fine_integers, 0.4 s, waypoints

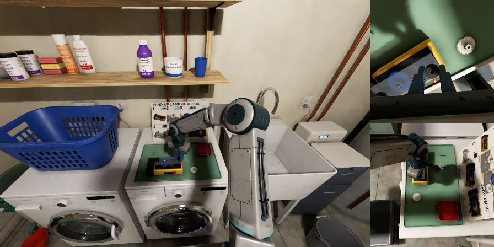R 558 130 95, 0 0 -100, -47 -88 0, 24. Base. Camera 11 143 718, 82 -7 -57, -9 -100 0
55825,12974,9511,-30460,7617,-6,2376,0,0,0

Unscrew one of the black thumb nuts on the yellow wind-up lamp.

55844,12868,9402,-26109,17459,-2,3876,3,0,-8
